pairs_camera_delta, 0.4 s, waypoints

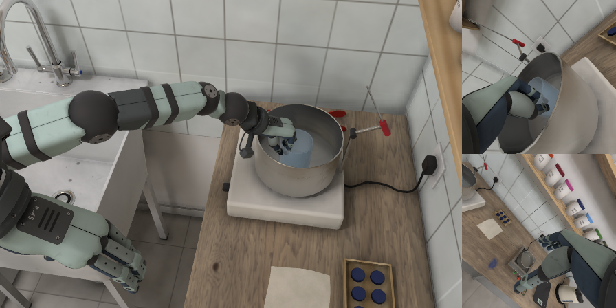R -149 115 459, 1 63 78, 99 11 -10, 81, tips 13 -10 103, 18 89 104, 3 90 105, -11 90 102. L 128 -9 1023, 16 59 79, -96 28 -1, 0, tips 12 -33 104, 17 -44 106, 3 -43 104, -10 -46 103. Camera 958, -1 -63 -78

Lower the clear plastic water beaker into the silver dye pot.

R: position x=+0 y=+0 z=+0 rotation rx=+0.1 ry=+0.1 rz=+0.0 | L: position x=+0 y=+1 z=+1 grip=+1 thumb thumb_x=-2 thumb_y=-21 thumb_z=-10 index index_x=-1 index_y=+13 index_z=-5 middle middle_x=+0 middle_y=+5 middle_z=-3 ring ring_x=+0 ring_y=+5 ring_z=-2
